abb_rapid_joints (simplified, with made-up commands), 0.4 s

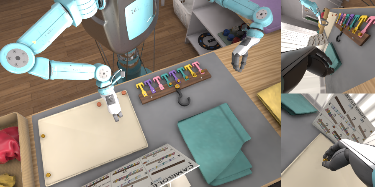R joints 98 90 -140 137 10 -67 111, 315 -403 65, 0 0 -100, 83 -56 0, 8, tips 15 35 124, 24 56 126, 6 59 125. L joints 65 16 -39 50 87 -73 -106, 634 96 147, 44 -25 -86, 34 94 -10, 10, tips 15 -34 124, 21 -59 125, 4 -59 125. Torso joints 320. Base. Camera 651 -587 880, -34 35 -87, 77 63 -5
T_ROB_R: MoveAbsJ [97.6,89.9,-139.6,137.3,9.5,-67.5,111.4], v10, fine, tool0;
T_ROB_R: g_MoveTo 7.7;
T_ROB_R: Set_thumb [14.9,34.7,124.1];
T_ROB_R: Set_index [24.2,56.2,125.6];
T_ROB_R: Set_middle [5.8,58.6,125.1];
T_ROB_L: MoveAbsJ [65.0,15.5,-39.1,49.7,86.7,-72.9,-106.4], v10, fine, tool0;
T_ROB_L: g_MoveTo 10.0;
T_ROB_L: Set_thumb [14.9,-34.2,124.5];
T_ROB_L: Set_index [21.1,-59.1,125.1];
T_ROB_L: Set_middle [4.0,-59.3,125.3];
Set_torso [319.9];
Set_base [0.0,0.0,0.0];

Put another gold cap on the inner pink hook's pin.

T_ROB_R: MoveAbsJ [85.4,65.3,-127.3,139.8,17.0,-88.0,129.6], v300, fine, tool0;
T_ROB_R: g_MoveTo 0.0;
T_ROB_R: Set_thumb [15.9,41.7,122.1];
T_ROB_R: Set_index [22.5,51.3,123.4];
T_ROB_R: Set_middle [5.6,54.5,123.1];
T_ROB_L: MoveAbsJ [65.0,15.7,-39.0,50.3,86.7,-73.1,-106.0], v10, fine, tool0;
T_ROB_L: g_MoveTo 10.5;
T_ROB_L: Set_thumb [14.7,-34.1,124.2];
T_ROB_L: Set_index [21.2,-59.3,125.2];
T_ROB_L: Set_middle [4.0,-59.1,125.0];
Set_torso [317.7];
